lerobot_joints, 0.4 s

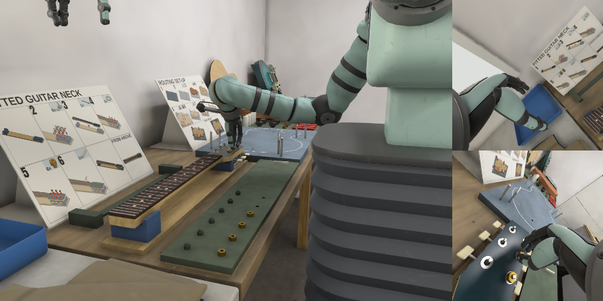R joints 24 18 -14 90 58 -162 173, 441 -326 64, 1 -1 -100, -8 -100 1, 14, tips 13 30 103, 21 56 105, 5 56 105. L joints 77 75 -53 110 101 -95 82, 501 254 389, 0 0 -100, -100 0 0, 70, tips 12 2 105, 18 -80 105, 3 -81 105. Torso joints 384. Base. Camera 77 774 329, 32 -92 -24, -94 -33 0
{"right_j1.pos": 23.6, "right_j2.pos": 18.1, "right_j3.pos": -13.7, "right_j4.pos": 89.9, "right_j5.pos": 57.8, "right_j6.pos": -162.1, "right_j7.pos": 173.2, "right_grip.pos": 17, "right_thumb_x.pos": 13.4, "right_thumb_y.pos": 29.9, "right_thumb_z.pos": 102.8, "right_index_x.pos": 20.6, "right_index_y.pos": 56.5, "right_index_z.pos": 105.2, "right_middle_x.pos": 5.2, "right_middle_y.pos": 55.9, "right_middle_z.pos": 104.9, "left_j1.pos": 77.0, "left_j2.pos": 75.2, "left_j3.pos": -53.4, "left_j4.pos": 109.9, "left_j5.pos": 101.3, "left_j6.pos": -94.9, "left_j7.pos": 81.9, "left_grip.pos": 87, "left_thumb_x.pos": 12.2, "left_thumb_y.pos": 2.0, "left_thumb_z.pos": 104.7, "left_index_x.pos": 17.5, "left_index_y.pos": -80.2, "left_index_z.pos": 105.3, "left_middle_x.pos": 3.4, "left_middle_y.pos": -80.6, "left_middle_z.pos": 105.4, "t1.pos": 384.4, "forward.pos": 0.0, "left.pos": 0.0, "turn_left.pos": 0.0}

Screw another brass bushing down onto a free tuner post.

{"right_j1.pos": 22.5, "right_j2.pos": 22.2, "right_j3.pos": -17.7, "right_j4.pos": 92.4, "right_j5.pos": 56.8, "right_j6.pos": -154.7, "right_j7.pos": 165.8, "right_grip.pos": 29, "right_thumb_x.pos": 12.5, "right_thumb_y.pos": 21.3, "right_thumb_z.pos": 104.4, "right_index_x.pos": 20.3, "right_index_y.pos": 56.6, "right_index_z.pos": 104.9, "right_middle_x.pos": 5.2, "right_middle_y.pos": 56.4, "right_middle_z.pos": 104.9, "left_j1.pos": 77.0, "left_j2.pos": 75.3, "left_j3.pos": -53.4, "left_j4.pos": 110.2, "left_j5.pos": 101.3, "left_j6.pos": -94.9, "left_j7.pos": 82.1, "left_grip.pos": 87, "left_thumb_x.pos": 12.3, "left_thumb_y.pos": 2.0, "left_thumb_z.pos": 104.8, "left_index_x.pos": 17.5, "left_index_y.pos": -80.3, "left_index_z.pos": 105.3, "left_middle_x.pos": 3.4, "left_middle_y.pos": -80.8, "left_middle_z.pos": 105.4, "t1.pos": 384.8, "forward.pos": 0.1, "left.pos": 0.1, "turn_left.pos": 0.0}
